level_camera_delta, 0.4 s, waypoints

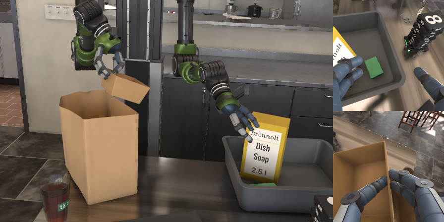R -169 301 1086, 11 70 -71, -91 -22 -36, 0, tips 0 -8 145, 12 7 147, -12 8 147. L 291 454 1022, 67 71 -24, -34 0 -94, 89, tips 0 53 145, 12 -53 146, -12 -53 146. Camera 722, 2 36 93, 100 -5 0

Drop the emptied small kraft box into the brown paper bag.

R431562502500484535500t500508496i500493497m500492497 L500500500500500500499t500500500i500500500m500499500
